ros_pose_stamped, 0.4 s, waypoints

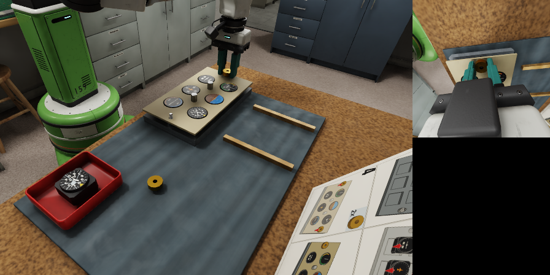R 750 -18 64, 0 -2 -100, 100 0 0, 28. Camera 1037 -670 421, -35 66 -66, 87 50 4
pose: {position: {x: 0.7495, y: -0.0182, z: 0.0638}, orientation: {x: 0.707, y: 0.707, z: -0.007, w: 0.006}}
gripper: {position: 0.0284}

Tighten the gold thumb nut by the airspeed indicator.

pose: {position: {x: 0.7492, y: -0.0185, z: 0.0643}, orientation: {x: 0.872, y: 0.489, z: -0.009, w: 0.004}}
gripper: {position: 0.0225}
